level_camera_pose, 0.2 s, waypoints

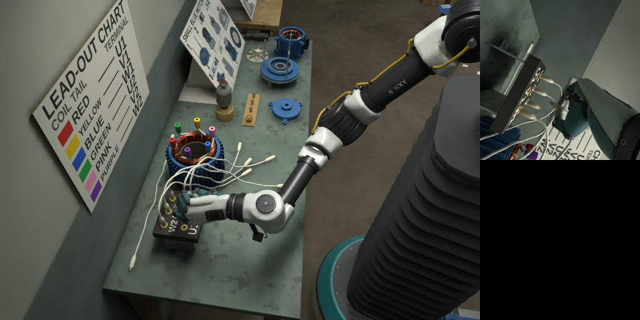R -142 737 504, -63 21 74, -76 -2 -64, 1, tips 18 34 106, 19 55 109, 6 45 62, -10 43 56, -22 42 51. Base. Camera 911, 0 77 64, 100 0 0
R465684376437521574424498436001t500500500i500500500m500500500r500500500l500500500 B500500500

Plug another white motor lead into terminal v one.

R465685376437521575424499436000t500506497i501493496r499500501l500500501
